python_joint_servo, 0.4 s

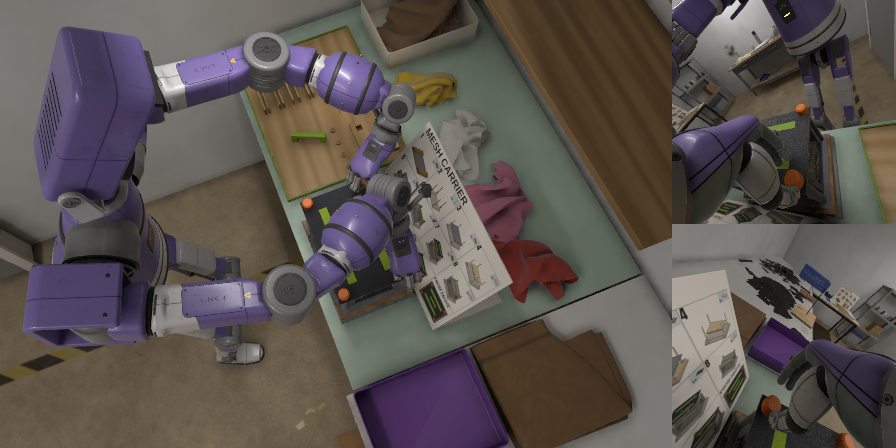R joints 93 3 -91 53 52 -105 128, 577 -79 213, 0 0 -100, 19 -98 0, 36, tips 14 21 124, 24 73 125, 7 73 125, -10 40 65. L joints 94 28 -91 51 121 -91 -112, 506 156 210, 1 0 -100, 67 74 0, 35, tips 15 -22 124, 24 -72 125, 7 -72 125, -10 -40 66. Torso joints 504. Base. Camera 454 -413 1414, -2 35 -94, 100 -8 -5
right.servo_j([1.620, 0.052, -1.593, 0.920, 0.911, -1.824, 2.238])
right.gripper.move(0.036)
right.move_thumb(0.014, 0.021, 0.124)
right.move_index(0.024, 0.073, 0.125)
right.move_middle(0.007, 0.073, 0.125)
right.move_ring(-0.010, 0.040, 0.065)
left.servo_j([1.634, 0.480, -1.594, 0.888, 2.109, -1.588, -1.952])
left.gripper.move(0.035)
left.move_thumb(0.015, -0.022, 0.124)
left.move_index(0.024, -0.072, 0.125)
left.move_middle(0.007, -0.072, 0.125)
left.move_ring(-0.010, -0.040, 0.066)
torso.move(0.504)
base.move(0.000, 0.000, 0.000)

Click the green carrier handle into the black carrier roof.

right.servo_j([1.670, 0.386, -1.634, 1.464, 0.847, -1.714, 2.017])
right.move_thumb(0.015, 0.021, 0.124)
right.move_index(0.023, 0.072, 0.125)
left.servo_j([1.615, 0.808, -1.593, 1.240, 2.136, -1.405, -1.728])
left.gripper.move(0.033)
left.move_thumb(0.015, -0.023, 0.124)
left.move_index(0.023, -0.072, 0.125)
left.move_middle(0.007, -0.071, 0.126)
